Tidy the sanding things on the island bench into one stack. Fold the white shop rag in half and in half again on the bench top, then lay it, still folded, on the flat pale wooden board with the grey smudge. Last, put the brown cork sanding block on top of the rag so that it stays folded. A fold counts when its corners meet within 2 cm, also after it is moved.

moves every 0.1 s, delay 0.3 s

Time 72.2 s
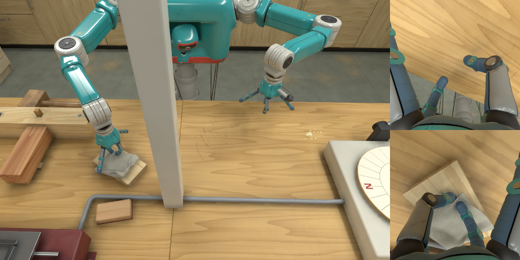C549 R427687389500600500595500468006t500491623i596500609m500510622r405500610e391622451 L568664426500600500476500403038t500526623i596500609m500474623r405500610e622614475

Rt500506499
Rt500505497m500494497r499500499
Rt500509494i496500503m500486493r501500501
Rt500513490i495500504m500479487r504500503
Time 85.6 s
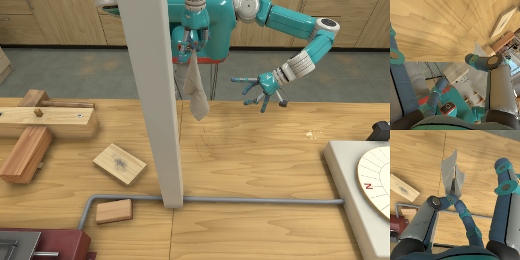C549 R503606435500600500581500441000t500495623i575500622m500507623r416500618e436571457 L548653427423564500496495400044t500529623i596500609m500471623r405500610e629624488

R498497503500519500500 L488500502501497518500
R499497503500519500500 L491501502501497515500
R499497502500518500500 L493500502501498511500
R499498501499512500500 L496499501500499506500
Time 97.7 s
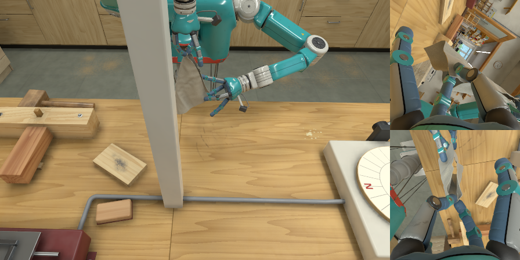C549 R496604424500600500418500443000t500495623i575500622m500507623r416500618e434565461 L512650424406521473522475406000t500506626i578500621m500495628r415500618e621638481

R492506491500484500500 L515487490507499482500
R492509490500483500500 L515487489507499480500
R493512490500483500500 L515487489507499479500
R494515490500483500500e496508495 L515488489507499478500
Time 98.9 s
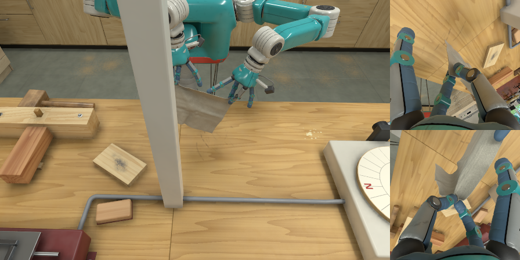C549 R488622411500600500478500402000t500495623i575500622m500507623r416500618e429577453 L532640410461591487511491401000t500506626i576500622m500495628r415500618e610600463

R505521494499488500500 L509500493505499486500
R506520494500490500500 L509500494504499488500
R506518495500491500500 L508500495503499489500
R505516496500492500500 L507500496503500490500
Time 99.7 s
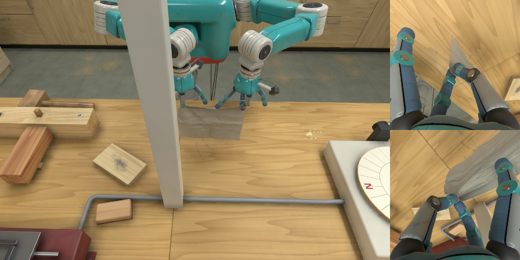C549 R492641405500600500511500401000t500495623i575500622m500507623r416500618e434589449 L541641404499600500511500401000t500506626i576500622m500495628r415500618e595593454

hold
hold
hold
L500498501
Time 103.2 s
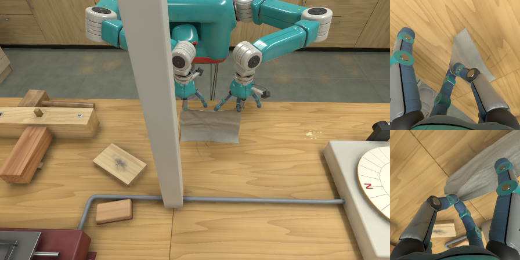C549 R493658419500600500511500401000t500495623i575500622m500507623r416500618e427594447 L541657418500600499512499401000t500506626i576500622m500495628r415500618e602599457

R501526531 L500525530
R501527530 L500526531
R500526530 L500527531
R500526530 L501527530
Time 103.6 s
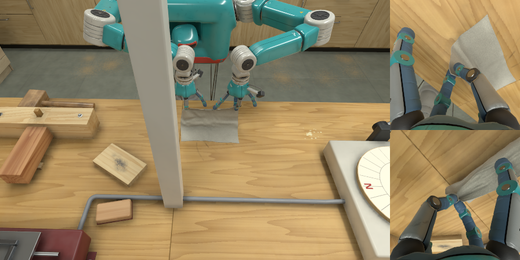C549 R493670434500600500511500401000t500495623i575500622m500507623r416500618e424596447 L541670433500600499512499401000t500506626i576500622m500495628r415500618e607603460

R501527529 L501526528e504514503
R501525525 L500524525e502511501
R500521521 L500521521
R499516516 L500515516
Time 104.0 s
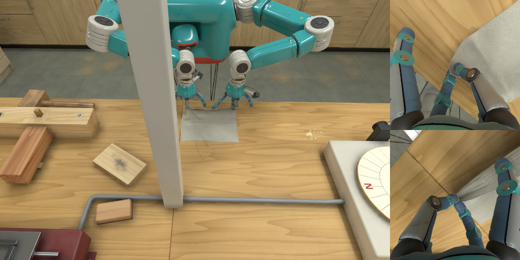C549 R494682446500600500511500401000t500495623i575500622m500507623r416500618e426601446 L542682445500600499512499401000t500506626i576500622m500495628r415500618e610610462

R500511511 L500510512
R500505506 L500505507
hold
R500499501
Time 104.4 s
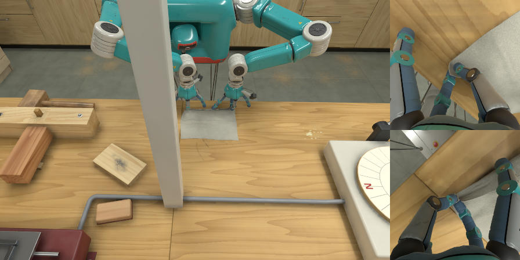C549 R494691454500600500511500401000t500495623i575500622m500507623r416500618e428606446 L542691453500600499512499401000t500506626i576500622m500495628r415500618e610614462

hold
hold
hold
L500499500
L501499500
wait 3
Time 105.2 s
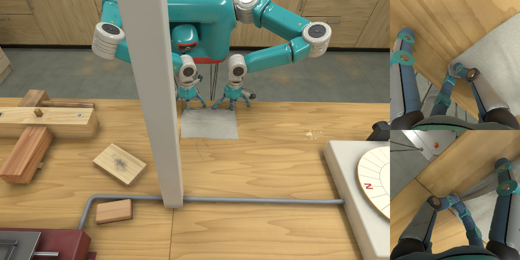C549 R494692455500600500511500401000t500495623i575500622m500507623r416500618e429607446 L542692454500600500512500401000t500506626i576500622m500495628r415500618e610616462

R500499502t500512492i502500499m500483489r498500498 L500499502t500482489i501500499m500525485r499500499
R500499504t500501496i510500495m500495495r496500497 L500499503t500495494i509500495m500509493r496500497
R499499506t500488499i516500491m500509499r490500493 L501499506t500510497i515500491m500491496r490500492
R499499507t500484500i514500491m500515501 L501499507t500516499i515500491m500484496
R498499508t500485501i511500492m500517502 L502499508t500516499i511500492m500481496
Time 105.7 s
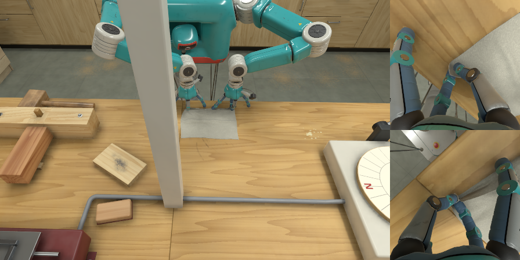C549 R494692456500600500511500401000t500495623i576500621m500507623r417500619e429607446 L542692455500600500512500401000t500506626i576500621m500494628r416500618e611616462

R498499509t500496501i508500494m500507502e503495500 L502499508t500499499i508500494m500496499r495500496
R498498508t500496501m500506501e502495501 L502498508t500501499m500495500
R498495507t500496500m500505500r497500497 L502495507t500504500m500494501
R498491505r497500497 L502491505t500508500m500492500r497500497
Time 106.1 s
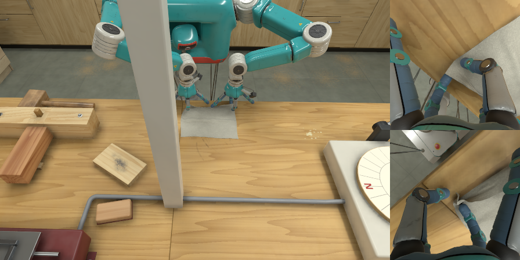C549 R493692459500600500511500401028t500479623i593500612m500520623r409500613e429607446 L543692457500600500512500401026t500521623i593500612m500482622r409500613e611616463

R498487502i501500499m500503500 L502487502i502500498r497500497
R499483500t500499500r498500498 L501483500m500497500r497500497
R499481497r497500498 L500480497
R499480488499501500500 L500480487500502500500i502500498
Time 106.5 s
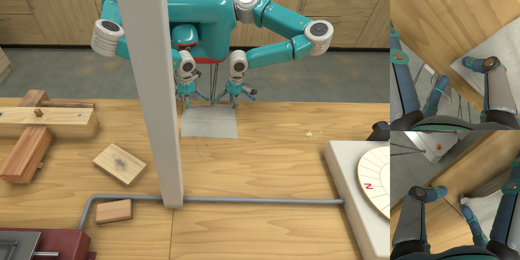C549 R492691461500600500511500401036t500476623i595500609m500524623r409500613e429605446 L544690460500600500512500401032t500523623i595500610m500477623r407500612e613615464

R500481479499502500500 L500481476501503500500
R500487469500503501500r497500497 L501488467501504500500
R499494465500503501500r497500497 L501495463500504500500
R499498467500503500500r497500497 L500499465500504500500e492497493
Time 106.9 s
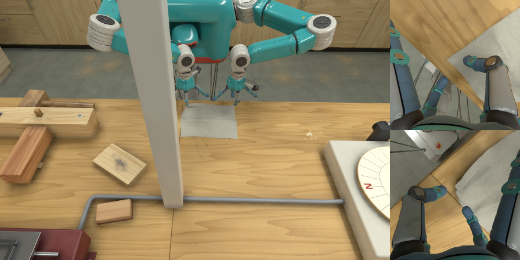C549 R492684458500600500511500401038t500475623i595500610m500525623r409500613e427600446 L544683457500600499511499401037t500526623i595500610m500474623r408500612e613610465

R499499473500504500500r498500498 L499500471500503500500
R499499480r498500498 L500500479500503500500
R500500486499502500500 L500500486500503500500
R500499493 L501499493
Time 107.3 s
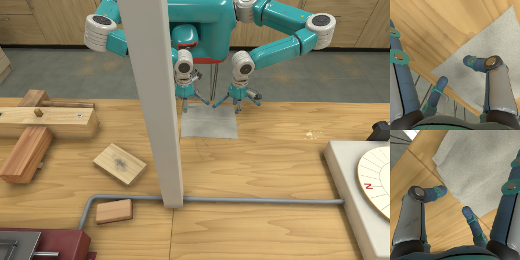C549 R492680445500600500506500400038t500475623i595500610m500526623r409500613e424600446 L544680442500600501505501400038t500526623i595500610m500474623r408500612e611608463

Rr496500497
L500498501
hold
R500500501r497500497 L499500501
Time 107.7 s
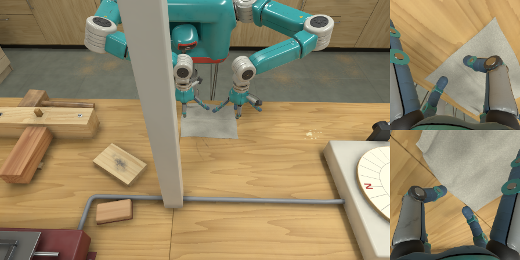C549 R491681438500600499503499400038t500475623i595500610m500526623r410500614e424602446 L544681435500600501502501400038t500526623i595500610m500474623r408500612e609608461

R499508503500501500500r497500497 L497508503
R498517506r497500497 L495516505499500500500
R498522507e502511499 L495522505
R498523505501501499500e503512499 L496522504e498509497
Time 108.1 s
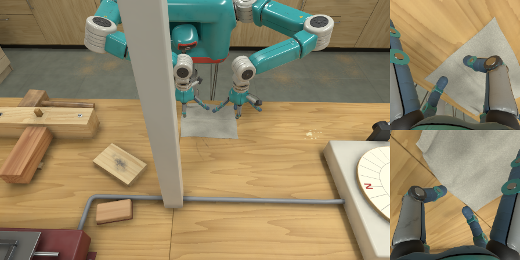C549 R491681438500600499503499400038t500475623i595500610m500526623r407500611e424601446 L543681435500600501502501400038t500526623i595500610m500474623r408500612e609608461

R499518503 L498517502e498510498
R499512501 L499511501
R500505501 L500505501
L500501501
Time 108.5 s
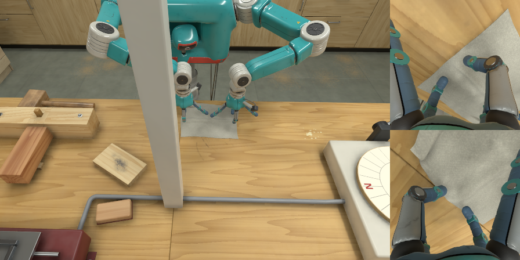C549 R491691440500600500501500400038t500475623i595500610m500526623r407500611e425606446 L542690437500600500502500400038t500526623i595500610m500474623r408500612e607613459

hold
hold
L500499501
R500500501 L500500501
R500501501 L500502501
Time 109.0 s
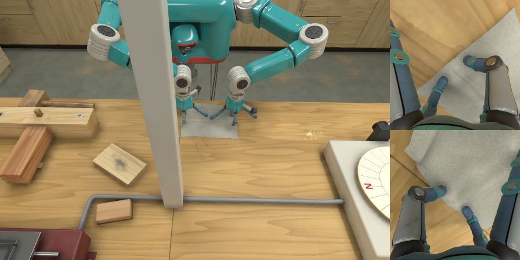C549 R491693440500600500501500400038t500475623i595500610m500525623r407500611e425608445 L541693437500600500502500400038t500526623i595500610m500474623r408500612e607615459

R500502501 L500503501
L500504501
Rt500499500m500501501 Lm500499501
Lt500498500i501500499m500502500
Lt500495499i499500500m500508498r498500498
R500502501t500499501 Lt500493498i496500503m500511497r501500501
Li495500504r504500503
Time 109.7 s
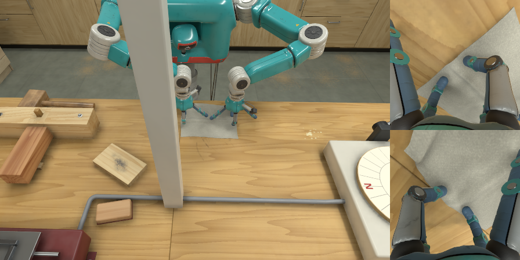C549 R491693440501600500501500400038t500475623i595500610m500526623r407500611e425608445 L541693437500600500502500400037t500525622i595500610m500475622r408500612e606616459

Rt500502501m500498501 Li497500503m500504499
Rt500504500m500496500 Lt500494498i499500501m500508497
Rt500505500m500495500 Lt500492497i499500501m500511495r504500502
Rt500505500m500495500 L500502501t500492497i498500501m500510495r505500503
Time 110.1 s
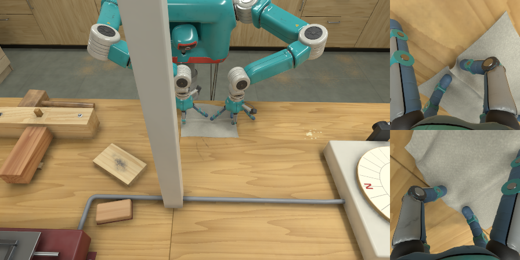C549 R491693440501600500501500400037t500475623i595500610m500525623r407500611e425608445 L541694437500600499502499400021t500519620i589500615m500484620r410500614e606616459

Rt500505500m500496500 L500502501t500495499m500507497r506500504
Rt500504500m500496500 Lt500497500i498500501m500504499r506500503
Rt500504500m500496500 L501501501t500498501i496500502m500504500r505500503
R500503500t500504501 L501502501500500500500t500497500i495500503m500505499
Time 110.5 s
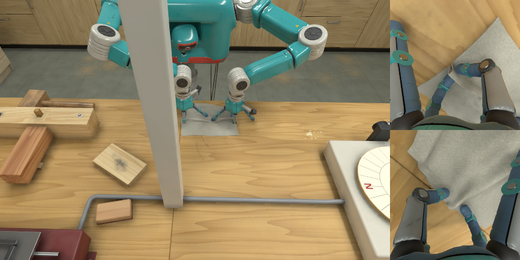C549 R491693440501600500501500400028t500480623i595500610m500521623r407500611e425608445 L541694437500600500502500400004t500511617i586500617m500493616r415500617e606616459

Rt500504501m500497501 L501503501t500495499i495500503m500506498r505500503
Rt500504501m500497501 Lt500494499i496500502m500507498r504500502
Rt500504501m500497501 L501503501t500493498m500508497
R499503500t500504500m500496500 Lt500492498
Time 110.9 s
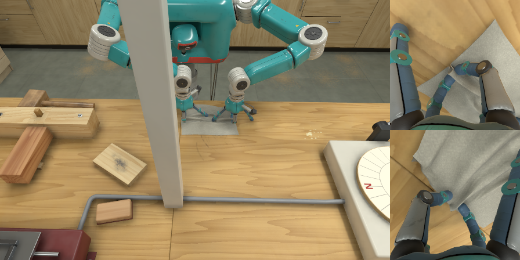C549 R491693440501600500501500400016t500487623i595500610m500516622r407500611e425608445 L541694437500600499502499400000t500509618i582500619m500496616r418500619e606617459

Rt500504500m500496500 L501503501i497500501m500510495r503500502
R499502500t500504500m500496500 Lr504500502
R499502500t500504501m500497501 Lt500492496i497500501r503500501
Rt500504500m500496500 L501503501r501500500
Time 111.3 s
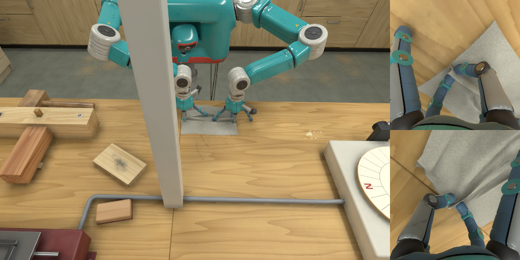C549 R491693440501600500501500400005t500493623i595500610m500511622r407500611e425608445 L541694437500600499502499400000t500507619i578500621m500495618r420500620e607616459

R499503500t500499500m500495500 Lr502500501
Rt500505497i501500499m500492496r498500498 L501502501r503500501
Rt500511494i498500502m500485492r500500499
R499503501t500516491i495500504m500480487r503500502 L501503501
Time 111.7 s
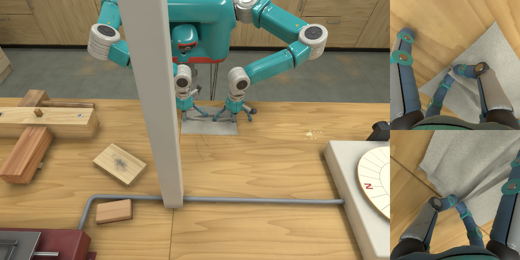C549 R491693440501600500501500400000t500496624i595500610m500510624r407500611e425608445 L541694437500600499502499400000t500507620i575500622m500494619r421500620e607616459

Ri494500505r504500503 Lr502500501
Ri494500505r504500503
Ri495500504
Ri496500503r501500501
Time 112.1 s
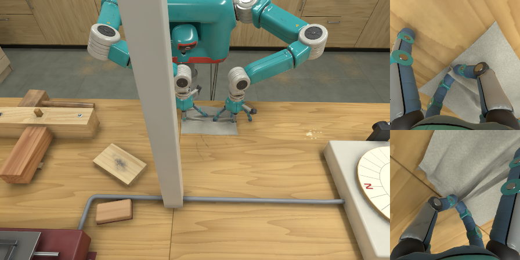C549 R491693440501600500501500400000t500496623i592500612m500509623r411500615e425608445 L541694437500600499502499400000t500507620i575500622m500494619r423500621e607616459

Ri497500502
hold
hold
R499496502i499500501 L501496502
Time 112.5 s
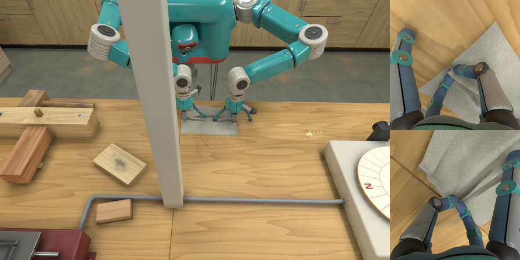C549 R491693440501600500501500400000t500496623i586500617m500509623r415500618e425608445 L541694437500600499502499400000t500507620i575500622m500494619r423500621e607616459

R499488504i498500501 L501488504
R500478507i499500501 L500477507m500512493
R500470512 L499469511
R500466516i502500498 L499465515
R500465518 L499464518
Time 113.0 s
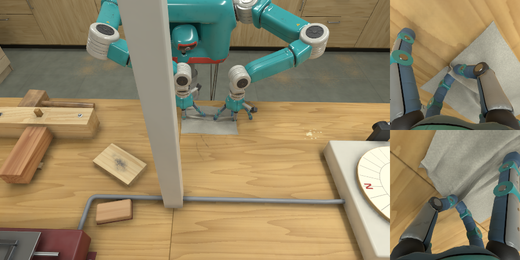C549 R491690441500600500501500400000t500496624i583500619m500509624r415500618e424607445 L541691438500600500502500400000t500507620i575500622m500494619r424500622e607615459

R500464517t500515490e498474504 L499463518
R499467512500500501500 L499466514
R497485495 L497483496
R495506477 L496503477
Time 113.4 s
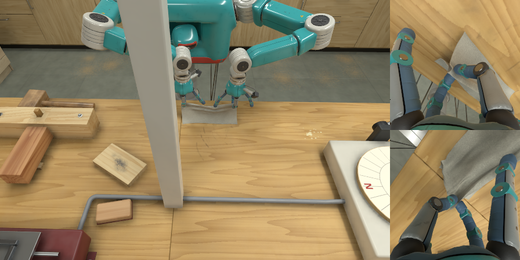C549 R491678446501600500501500400000t500496624i581500620m500509624r415500618e422598446 L541678443500600499502499400000t500507620i575500622m500494619r424500622e610608462

R495519466 L496518467501501500500e488511488
R497523467 L497523467e488514488
R498525471e502513499 L499525470500500500500e487515489
R498526474e504521498 L499526473
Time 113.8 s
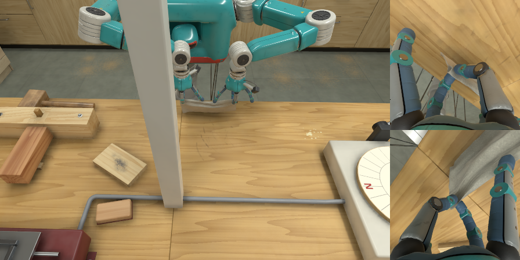C549 R489672445500600500501500400000t500496623i580500620m500509624r415500618e421594447 L540671442500600500502500400000t500507620i575500622m500494619r424500622e609604461

R499523475 L499525476
R499523480 L499523480
R499518485 L500518485
R500513490 L500513489
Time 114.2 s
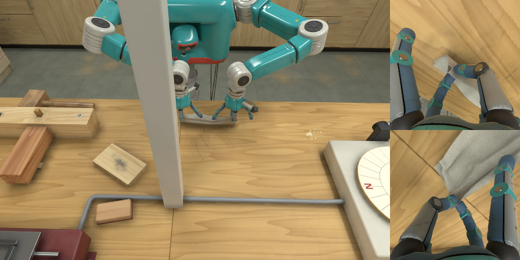C549 R488684430500600501501501400000t500496623i580500620m500509624r415500618e422602446 L539683427500600501501501400000t500507620i575500622m500494619r424500622e603610457

R500506495 L500506495
L500501499
hold
hold
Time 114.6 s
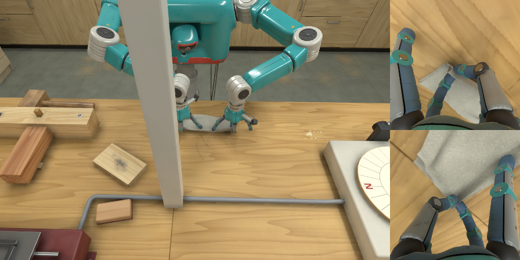C549 R488691424500600500501500400000t500496623i580500620m500509624r415500618e424610445 L539691421500600501501501400000t500507620i575500622m500494619r424500622e600616454

hold
hold
hold
L499498502
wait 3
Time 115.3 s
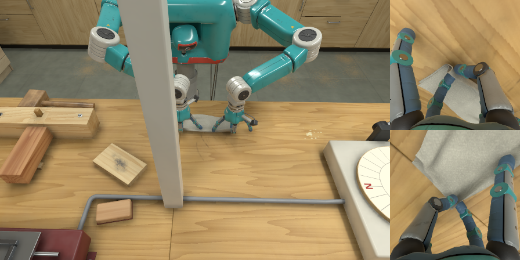C549 R488691423500600500501500400000t500496623i580500620m500509624r415500618e424610445 L539691420500600500501500400000t500507620i575500622m500494619r424500622e600616454

R500499499t500511492i502500499m500482488r499500499 L500499499t500494496i502500499m500509494r498500499
R500499497t500498497i509500494m500496495r496500497 L500499497t500504500i509500495m500497500r490500495
R500499496t500484500i514500490m500512499r492500494 L500499496t500515502i517500490m500484503r488500494
R500498496t500481500i511500492m500518500 L500498496t500519503m500479504r485500491
R500497496t500480501m500519502r494500495 L500497496i510500493r490500493
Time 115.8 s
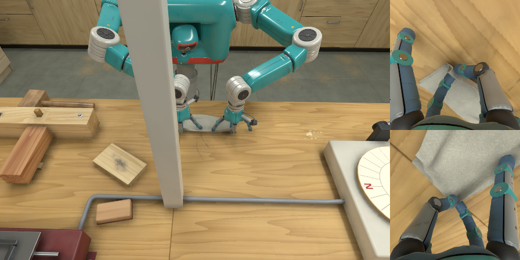C549 R488691423500600500501500400000t500496623i580500620m500509624r415500618e424610445 L539691421500600500501500400000t500507620i575500622m500494619r424500622e599616454

R500496497t500489500i504500497m500511501r495500496 L500496496i507500494
R500494498t500496500i504500497 L500494497i505500496r497500497
R500491499t500498500m500502500 L500490499t500499500m500499500r497500497
R500488500 L500486500t500499500r497500497
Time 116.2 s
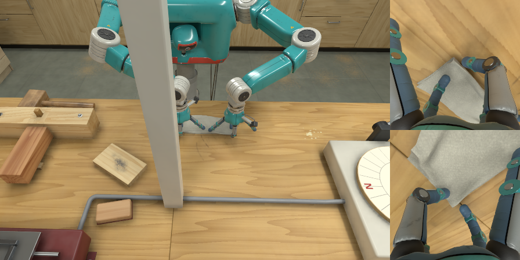C549 R488691421500600500501500400032t500478623i592500612m500522622r408500612e425611445 L538691418500600500501500400034t500525623i591500613m500477623r409500613e599616453

R500487501500499500500i502500498r499500499 L501483501r498500498
R502484502500494500500i501500499 L502478502r496500496
R505481503500488500500 L505472502
R512481505500479500500 L510468503
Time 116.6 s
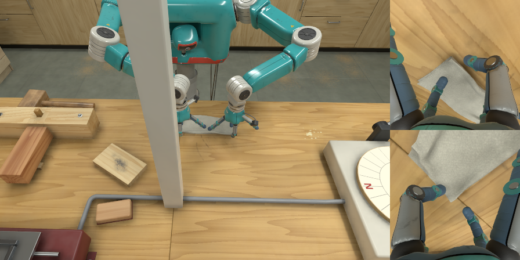C549 R488689420500600500501500400041t500473623i595500610m500527623r404500609e424609445 L538688417500600500501500400039t500526623i596500608m500474623r408500612e599614453

R518484506500471500500e515494501 L517467505
R523489508500466500500e520496502 L524470507
R524494509500465500500 L530476509
R525499510500466500500 L533483510
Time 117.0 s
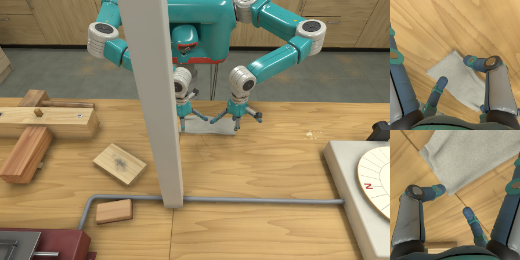C549 R489682421500600500514500401042t500472623i596500609m500527623r404500608e425606446 L540679418500600500501500400039t500526623i596500608m500474623r408500612e602609455

R525501509500466500500 L535488510
R524502509500466500500 L535492510
R522501509500466500500 L533494510
R519500508500466500500e519505505 L528495509
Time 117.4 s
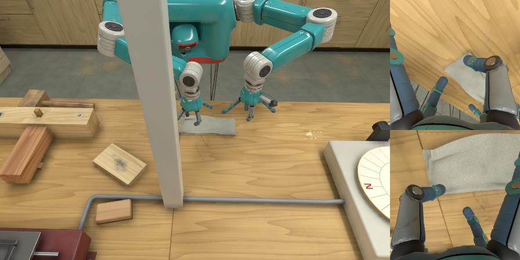C549 R499679424500600500559500419042t500472623i596500609m500527623r404500608e434606447 L551667420500600500501500400039t500526623i596500608m500474623r408500612e611602463

R516500506500467500500e516504505 L523496507
R512500504500471500500e512503504 L517497505
R508500503500478499500e507503502 L512498504
R504499502500487499500e503500501 L506498503
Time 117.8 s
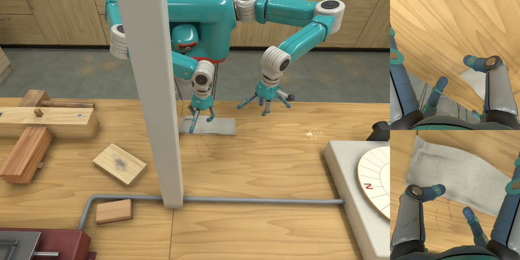C549 R510680428499600500593501463042t500472623i596500609m500527623r404500608e443609449 L567664424500600500501500400039t500526623i596500608m500474623r408500612e619600473

Re501500500
R500499501
hold
R498499501 L500498500
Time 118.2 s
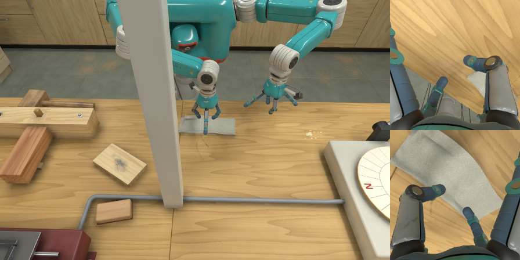C549 R514680429500600500600500495042t500472623i596500609m500527623r404500608e446610450 L572664426500600500501500400039t500526623i596500608m500474623r408500612e622599478

R491500505
R483502509
R475503513
R470504516
